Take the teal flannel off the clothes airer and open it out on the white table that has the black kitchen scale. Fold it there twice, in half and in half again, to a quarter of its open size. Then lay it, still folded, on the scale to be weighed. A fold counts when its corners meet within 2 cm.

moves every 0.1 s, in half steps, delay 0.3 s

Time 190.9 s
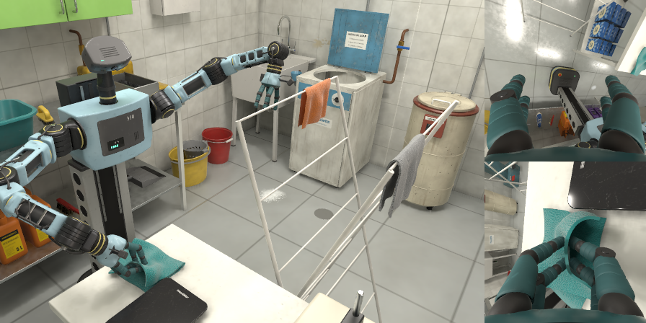C529 R428701459558575533466559427000t518494631i519510631m481513630r481500629e332652482 L527640621481594472460467415112t519566631i519434631m481434631r481566631e472618666

R489522502504502516500
R483520505506502521500
R477516510508502526500
R474510513509502530500
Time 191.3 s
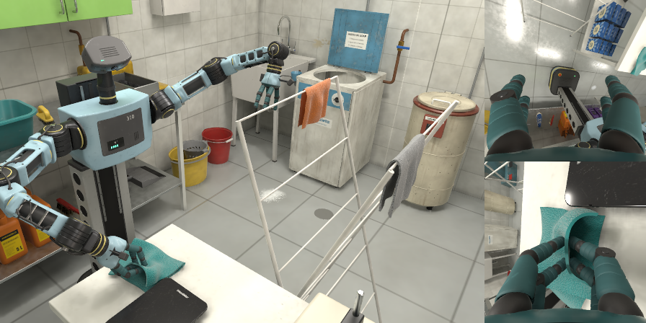C529 R428703459556576533463558427000t518494631i519510631m481513630r481499629e333652482 L527640621481594472460467415112t519566631i519434631m481434631r481566631e472618666

R472506517509502530500
R474504519509500530500
R478502515506500524500e517486498
R483500511504500519500
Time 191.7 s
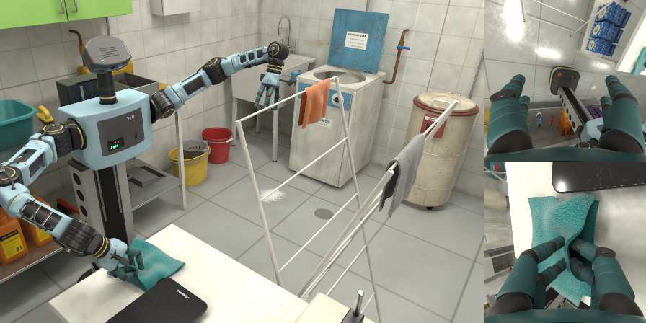C529 R425706460545582535455555430000t518494631i519510631m481512630r481499629e335651482 L527640621481594472460467415112t519566631i519434631m481434631r481566631e472618666

R490500507
hold
R497500503
hold
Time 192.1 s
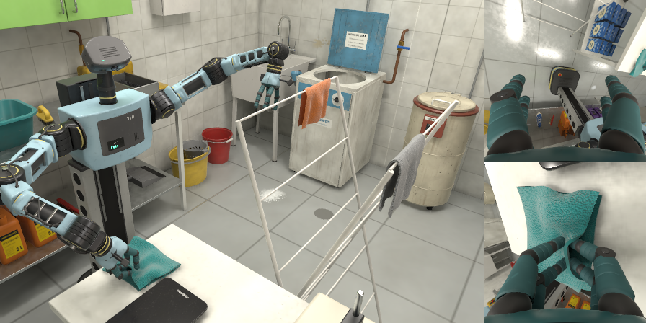C529 R421707463533586538447551432000t518494631i519510631m481512630r481499629e337650481 L527640621481594472460467415112t519566631i519434631m481434631r481566631e472618666

hold
R499498501497500506500
R500496503494500511500
R503494506489502521500
R503492509485502531500
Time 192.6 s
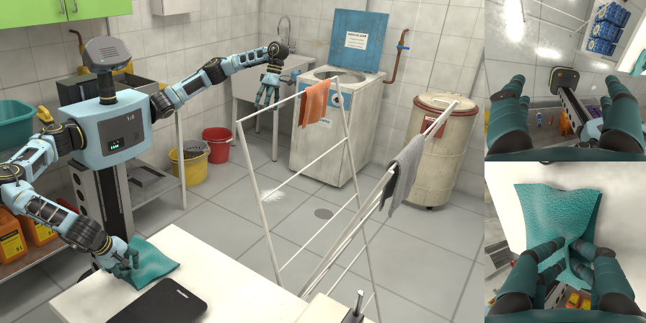C529 R420707463531587539446550432000t518494631i519510631m481512630r481499629e338649481 L527640621481594472460467415112t519566631i519434631m481434631r481566631e472618666

R504490510480502537500
R503488509477502543500
R504488507476502544500
R505488509476502544500
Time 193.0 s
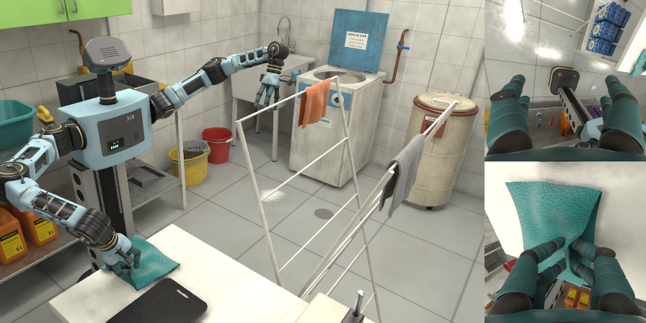C529 R421707464521592533440538430000t518494631i519510631m481512630r481499629e341648481 L527640621481594472460467415112t519566631i519434631m481434631r481566631e472618666

R505488509477502543500
R505490509478502544500
R505490509478500544500
R507490510480498546500
